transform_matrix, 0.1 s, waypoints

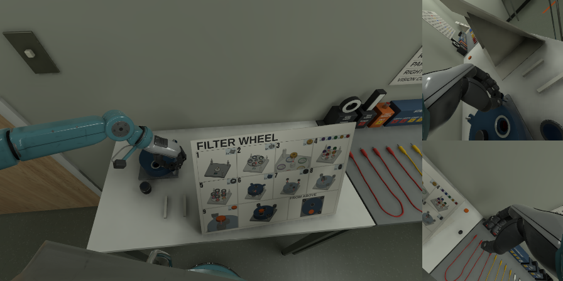R 467 -439 343, 0 0 -100, 92 39 0, 34, tips 15 22 125, 24 72 125, 6 71 125. L 416 198 71, 0 0 -100, -31 95 0, 17, tips 14 -29 124, 23 -61 125, 6 -61 125. Base. Head 10 52. Camera 121 13 619, 60 11 -79, 18 -98 0
right matrix: -0.386 0.922 0.002 0.467 0.922 0.386 0.003 -0.439 0.002 0.003 -1.000 0.343; gripper: 0.034; thumb: 0.015 0.022 0.125; index: 0.024 0.072 0.125; middle: 0.006 0.071 0.125
left matrix: -0.952 -0.306 0.002 0.416 -0.306 0.952 0.005 0.198 -0.004 0.004 -1.000 0.071; gripper: 0.017; thumb: 0.014 -0.029 0.124; index: 0.023 -0.061 0.125; middle: 0.006 -0.061 0.125
base: 0.000 0.000 0.000
head: 0.181 0.909

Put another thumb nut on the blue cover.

right matrix: -0.383 0.924 0.002 0.467 0.924 0.383 0.005 -0.438 0.004 0.004 -1.000 0.343; thumb: 0.015 0.022 0.124
left matrix: -0.996 0.090 0.004 0.417 0.090 0.996 0.003 0.197 -0.004 0.003 -1.000 0.070; gripper: 0.003; thumb: 0.016 -0.044 0.120; index: 0.023 -0.056 0.124; middle: 0.006 -0.053 0.122
head: 0.175 0.910
